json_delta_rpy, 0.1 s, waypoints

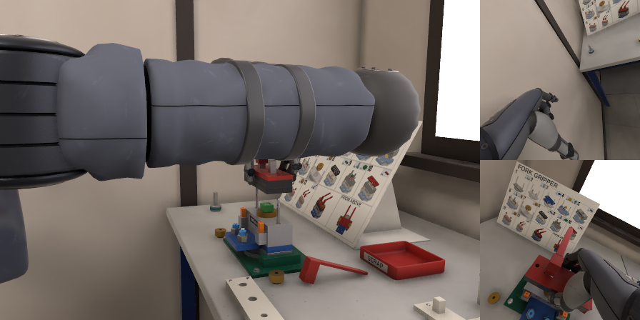R 584 -110 159, 14 21 -97, 83 -56 0, 44, tips 16 17 125, 21 76 125, 4 76 125, -12 76 121, -27 75 109. L 420 443 186, 0 0 -100, -100 0 0, 72, tips 15 12 123, 16 -105 124, 6 -44 74, -10 -40 66, -21 -39 60. Base. Camera -73 -542 308, 79 60 -15, 60 -80 0

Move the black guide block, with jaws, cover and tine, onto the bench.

{"right": {"position": {"x": -0.6, "y": -0.1, "z": 2.2}, "rotation": {"roll": 0.0, "pitch": -0.1, "yaw": 0.0}, "grip": 0.31, "thumb": {"thumb_x": 2.1, "thumb_y": 38.2, "thumb_z": -12.6}, "index": {"index_x": -0.6, "index_y": -22.5, "index_z": -5.9}, "middle": {"middle_x": 0.5, "middle_y": -14.1, "middle_z": -4.0}, "ring": {"ring_x": -0.2, "ring_y": -4.0, "ring_z": -0.6}, "little": {"little_x": 0.3, "little_y": -1.8, "little_z": 0.0}}, "left": {"position": {"x": -0.9, "y": 0.0, "z": 0.2}, "grip": 0.74, "thumb": {"thumb_x": -0.1, "thumb_y": -0.3, "thumb_z": 0.1}, "index": {"index_x": 0.1, "index_y": -0.2, "index_z": 0.4}, "middle": {"middle_x": 0.0, "middle_y": 0.0, "middle_z": -0.1}, "ring": {"ring_x": -0.1, "ring_y": 0.1, "ring_z": -0.4}, "little": {"little_x": 0.7, "little_y": -0.2, "little_z": -0.1}}}
